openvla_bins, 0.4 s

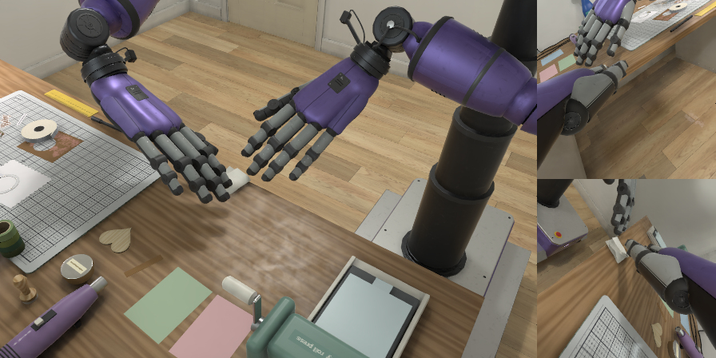R -252 8 1000, -8 91 42, 89 25 -38, 52, tips 97 182 130, 47 251 169, 7 269 178, -31 253 170, -70 215 149. L 87 -98 1128, -17 57 80, 77 -44 47, 49, tips 97 -182 130, 47 -251 169, 7 -264 183, -30 -253 170, -69 -212 153. Camera 1438, 1 -74 -67

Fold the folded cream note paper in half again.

128 128 128 128 128 128 79 128 128 128 128 128 128 128 128 128 128 128 128 128 128 128 129 116 117 121 127 127 79 128 128 128 128 128 128 128 127 127 128 128 128 128 128 128
